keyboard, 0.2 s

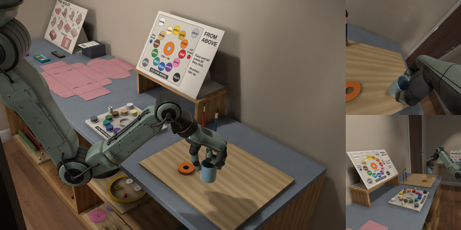R 125 699 864, 4 100 0, 100 -4 7, 28, tips 19 24 148, 19 88 150, 8 54 76, -14 52 67. Base. Camera 831, 1 51 86, 100 -2 0

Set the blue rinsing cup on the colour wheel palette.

> a30 r5 w38 q3 x15 thumb 0 -1 1 index 0 1 0
